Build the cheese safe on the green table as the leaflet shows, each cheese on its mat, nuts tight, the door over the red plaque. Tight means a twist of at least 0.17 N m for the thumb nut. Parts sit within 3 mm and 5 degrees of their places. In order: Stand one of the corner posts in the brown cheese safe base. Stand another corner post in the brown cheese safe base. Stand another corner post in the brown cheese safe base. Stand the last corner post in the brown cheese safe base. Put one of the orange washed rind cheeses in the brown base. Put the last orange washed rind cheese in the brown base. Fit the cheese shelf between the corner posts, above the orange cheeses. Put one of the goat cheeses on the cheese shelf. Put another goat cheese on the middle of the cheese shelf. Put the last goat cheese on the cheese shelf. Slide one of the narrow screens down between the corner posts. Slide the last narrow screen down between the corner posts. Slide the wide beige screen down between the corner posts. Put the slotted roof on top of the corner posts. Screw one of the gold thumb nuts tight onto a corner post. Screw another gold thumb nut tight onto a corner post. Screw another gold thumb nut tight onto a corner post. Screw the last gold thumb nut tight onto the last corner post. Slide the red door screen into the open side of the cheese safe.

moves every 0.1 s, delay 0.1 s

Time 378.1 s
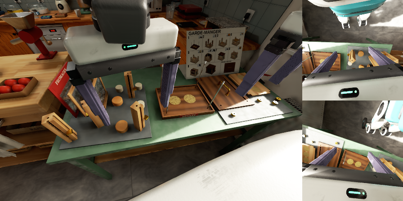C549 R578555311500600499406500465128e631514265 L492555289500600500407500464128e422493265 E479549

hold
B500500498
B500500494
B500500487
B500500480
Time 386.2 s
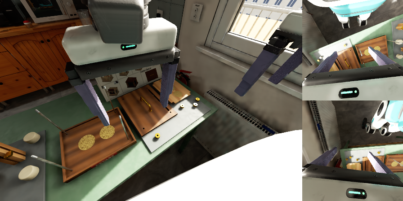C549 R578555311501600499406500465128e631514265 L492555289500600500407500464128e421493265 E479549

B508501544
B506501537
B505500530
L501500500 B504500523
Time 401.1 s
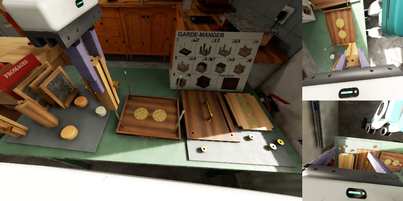C553 R606553268500600499401500511128e633513203 L470552302500600500490500401036e397495285 E506553

hold
L500501500
L501503500
L500506500
L500508500
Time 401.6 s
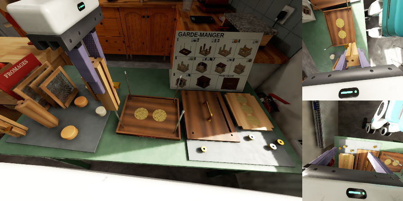C553 R606553268500600499401500511128e633513203 L470553302500600500490500401036e397496286 E506553

L499512500499501500500
L499516501
L499521500e499505502
L500527500
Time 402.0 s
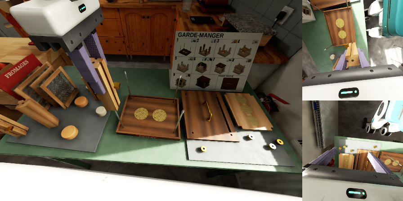C553 R606554268500600499401500511128e632514204 L470553303500600500489500401035e397496286 E506553

L499533500
L499524501
L500514499
L500513498
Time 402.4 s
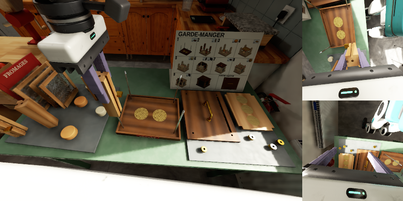C553 R606553268500600499401500511128e633513203 L470564302500600499489499401036e396500288 E506553

L500515499
L500516500
L500516500
L500515500
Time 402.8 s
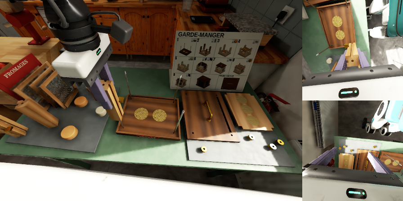C553 R606553268500600499401500511128e633513203 L470571302500600499489499401036e396503289 E506553

L500515500
L500515501e501502502
L500515500
L501515500
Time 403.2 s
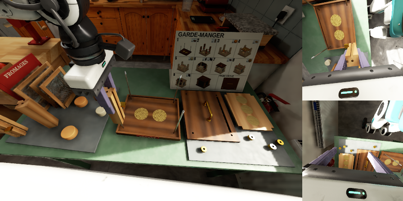C553 R606553268500600499401500511128e633513203 L470578302500600499489499401036e396504290 E506553

L501515500
L500515500
L500515501
L500516501
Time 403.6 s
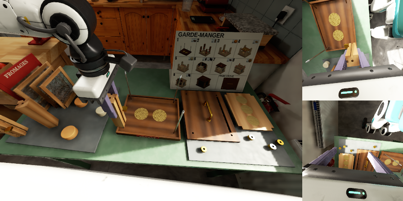C553 R606553268500600499401500511128e633513203 L470585302500600499489499401036e396508292 E506553

L501515501
L501515501
L501513501
L500512501
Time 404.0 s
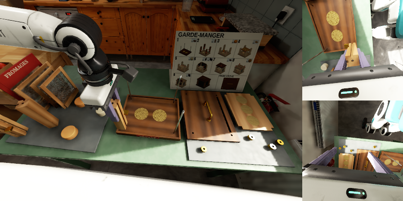C553 R606553268500600499401500511128e633513203 L470592302500600499489499401036e397510293 E506553

L500509501
L501507501
L501506501
L501506501
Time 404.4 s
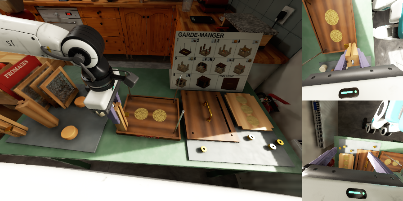C553 R606553268500600499401500511128e633513203 L470595302500600499489499401036e397512294 E506553

L500505501
L500504501
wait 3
L500502501500500501520
hold
hold
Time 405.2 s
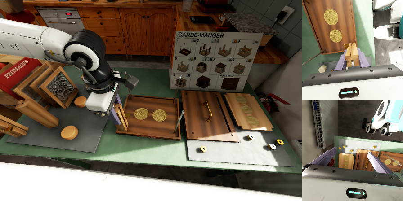C553 R606553268500600499401500511128e633513203 L470597303500600499489499401036e397513294 E506553

hold
L500502500
hold
hold
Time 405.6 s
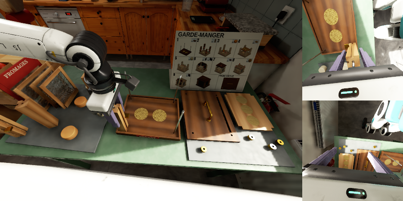C553 R606553268500600499401500511128e633513203 L470597302499600499489499401056e397513295 E506553

hold
hold
L500497500
L500492500
L499486500e498491495
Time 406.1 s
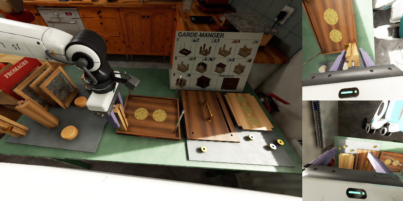C553 R606553268500600499401500511128e633513203 L470596302499600499489499401056e397512294 E506553

L499480500
L499471499
L499464499
L499460500
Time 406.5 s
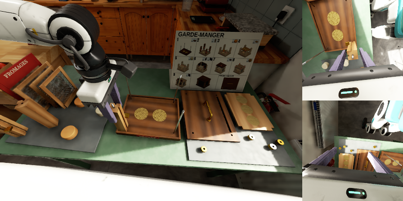C553 R606553268500600499401500511128e633513203 L470583302500600499489499401056e396507291 E506553

L499458502e500483491
L495460507e498485490
L489465514e495491490
L479478523500499500500
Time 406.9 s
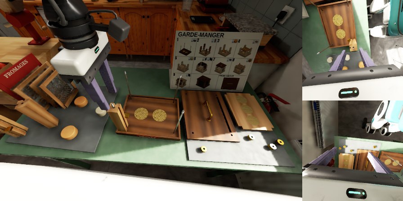C553 R606553268500600499401500511128e632513203 L467566306500600499489499401056e394501287 E506553

L472490530
L470499532
L471503533500499501500
L471503533
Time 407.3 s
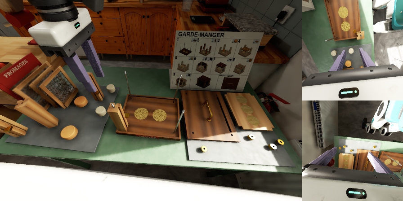C553 R606553268500600499401500511128e633513203 L455563319500600499490499400056e389505284 E506553

L470503532
L471503532501499500500e495505498
L471504532e497504499
L472506532e499505502
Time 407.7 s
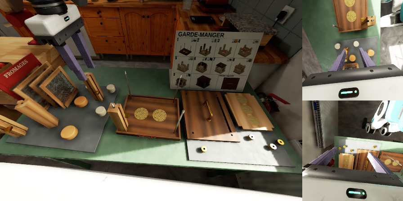C553 R606553268500600499401500511128e633513203 L442565334500600499491499400056e387508284 E506553

L473509531
L478516526501499500500
L483523521
L489528514
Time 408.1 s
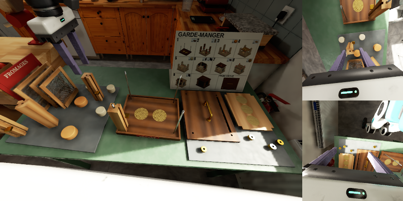C553 R606553268500600499401500511128e633513203 L432572345501600499492499400056e387512286 E506553

L494530508
L497530503
L499529499
L500529499
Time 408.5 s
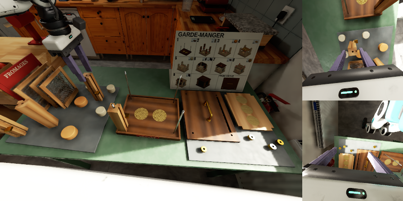C553 R606553268500600499401500511128e633513203 L431585347500600500492500400056e386518287 E506553

L501528500e500506502
L501526501
L501522501
L500516500
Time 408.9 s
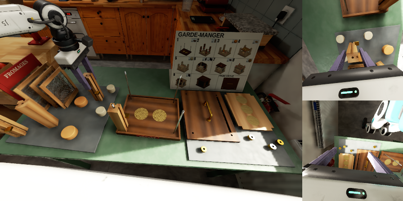C553 R606553268500600499401500511128e633513203 L431597347500600500492500400056e386521288 E506553

L499509500
L499504500
hold
hold
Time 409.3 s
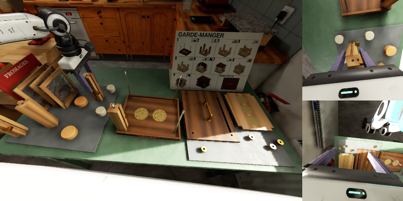C553 R606553268500600499401500511128e633513203 L431599347500600500492500400056e386522288 E506553

L500500500500500500460
L501500500500500500460
L501500500500500500460
hold
L500500500500500500460
L500500500500500500490
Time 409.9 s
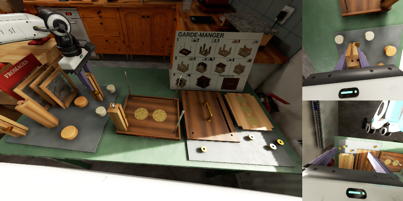C553 R606553268500600499401500511128e633513203 L431599347500600500492500400036e386522288 E506553

L500500500500500500490
L500500500500500500490
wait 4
L499497500
L499492500
L500485501
L500480500
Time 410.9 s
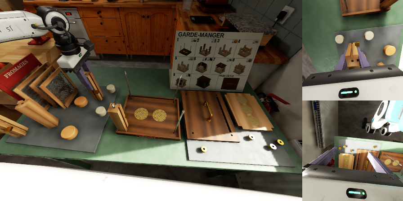C553 R606553268500600499401500511128e633513203 L431596347500600500492500400036e386521287 E506553

L501473500
L502467499
L504462499
L507459499
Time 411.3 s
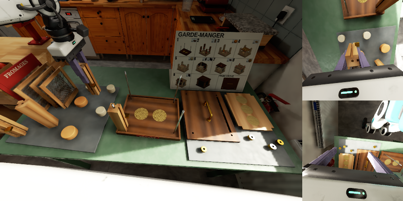C553 R606553268500600499401500511128e633513203 L432582347500600500492500400036e386517287 E506553

L510458499e510481502
L513458499e512479503
L516461499500501501500
L519465499
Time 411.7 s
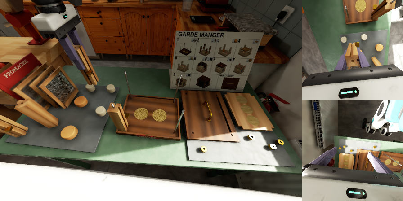C553 R606553268500600499401500511128e633513203 L437564347500600500492500400036e391508288 E506553

L523468498
L526469498
L529473499500501499500
L530478499
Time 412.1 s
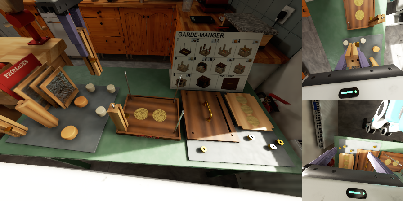C553 R606553268500600499401500511128e633513203 L448551346500600500491500400036e400502291 E506553

L529485498
L529491497
L528495497e518492505
L526499498500501500500e517493504
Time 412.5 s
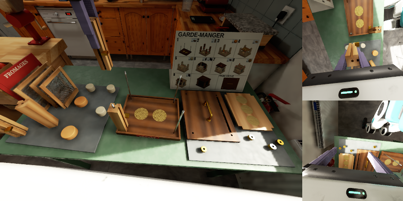C553 R606553268500600499401500511128e633513203 L461546345500600500491500400036e408498294 E506553

L523501498
L521503498
L520504498
L518505499
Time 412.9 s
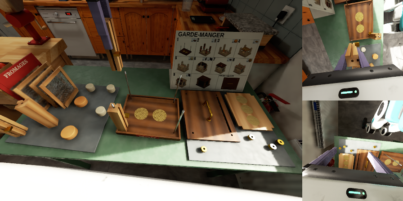C553 R606553268500600499401500511128e633513203 L471547344500600500490500401036e415497296 E506553

L513503499
L508501499
L504500500
L501500500
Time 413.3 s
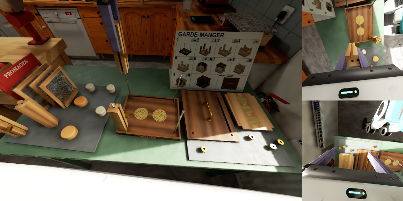C553 R606553268500600499401500511128e633513203 L475548343500600500490500401036e417497298 E506553

hold
hold
L500501500
L500502501
L500503501
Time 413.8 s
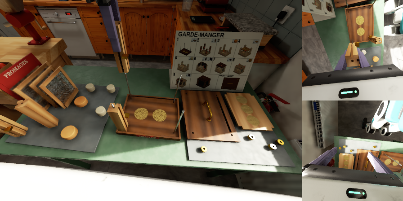C553 R606553268500600499401500511128e633513203 L475549343500600500490500401036e417497298 E506553

L500504501
L500504500
L500503500
L500503500
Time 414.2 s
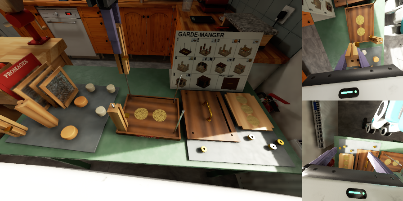C553 R606553268500600499401500511128e633513203 L475550344500600500490500401036e417498298 E506553

L500503500
L499503500
hold
hold
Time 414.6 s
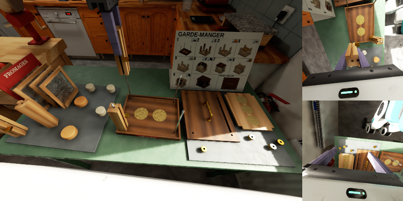C553 R606553268500600499401500511128e632513203 L475552344501600500490500401036e416499298 E506553

L500500499
hold
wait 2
L500501500
L500504500
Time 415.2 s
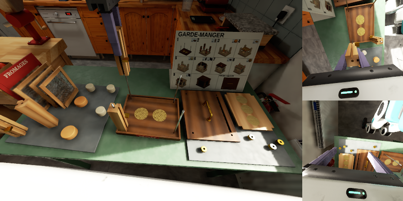C553 R606553268500600499401500511128e633513203 L475552343500600500490500401036e416499298 E506553

L500507500
L500508500
L500511500500500501500
L500515500
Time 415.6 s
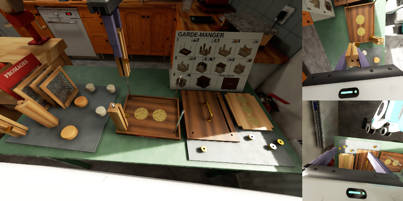C553 R606553268500600499401500511128e633513203 L475553344500600500490500401036e416499299 E506553

L500521500
L500526501
L500533502
L499532502498500500490
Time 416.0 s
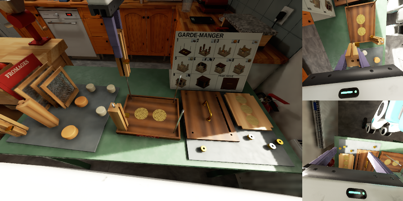C553 R606553268500600499401500511128e633514204 L475559344499600501490501401035e415502300 E506553

L500515500499500500490
L500513500500500500490
L500516500
L500516500
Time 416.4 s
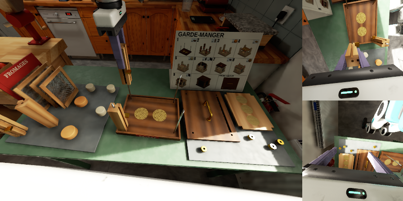C553 R606553268500600499401500511128e632513203 L475567344500600499489499401035e414505300 E506553

L500515500e499502501
L500514500
L500514500
L500515500
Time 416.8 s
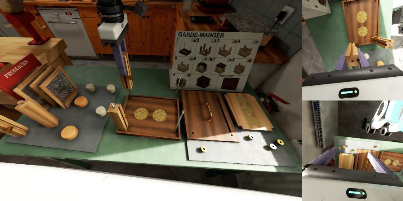C553 R606553268500600499401500511128e633513203 L475574343500600499489499401036e413507301 E506553

L500515500
L499515500
L500515500
L500515500
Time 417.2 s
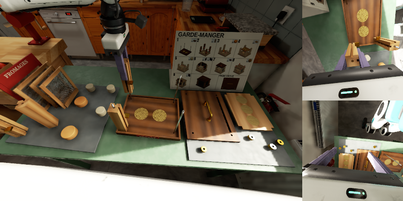C553 R606553268500600499401500511128e633513203 L475581344500600499490499401036e412510302 E506553

L500515500
L501515500
L501515500
L501515500
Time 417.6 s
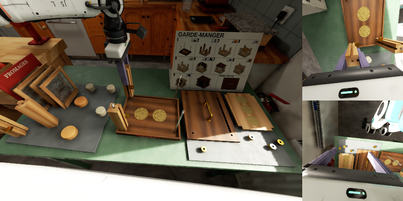C553 R606553268500600499401500511128e633513203 L475588344500600499490499401036e413514303 E506553

L501514499
L501512499
L501509500
L500507500
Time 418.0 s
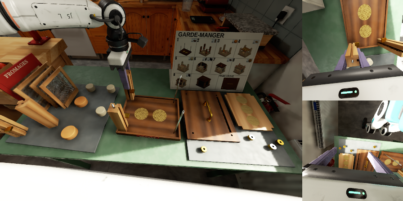C553 R606553268500600499401500511128e633513203 L475594343500600499490499401036e412516303 E506553

L500506500
L500505500
L501504500
L501503500
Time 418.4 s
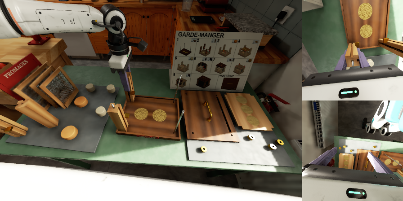C553 R606553268500600499401500511128e633513203 L475596343500600499490499401036e412517304 E506553

hold
hold
hold
L500501500500500501520
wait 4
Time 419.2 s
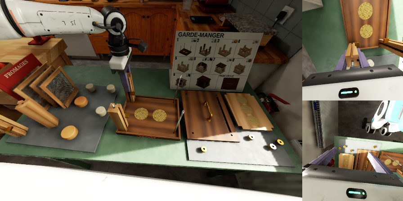C553 R606553268500600499401500511128e633513203 L475597343500600499489499401054e412517304 E506553

hold
hold
hold
L500496500
L500492500
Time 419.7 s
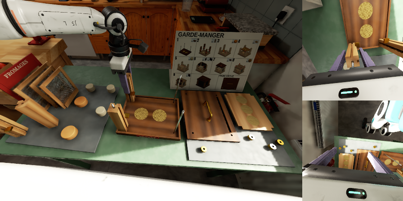C553 R606553268500600499401500511128e633513203 L475597343499600499490499401056e413517304 E506553

L500486500
L500479500
L500471500e500485495
L499464499e500482494
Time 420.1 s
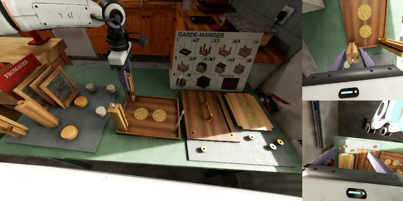C553 R606553268500600499401500511128e633513203 L475589343499600499490499401056e413513303 E506553

L499460499500500500500e501482494
L498458500
L493459498500499500500
L486462495500498500500
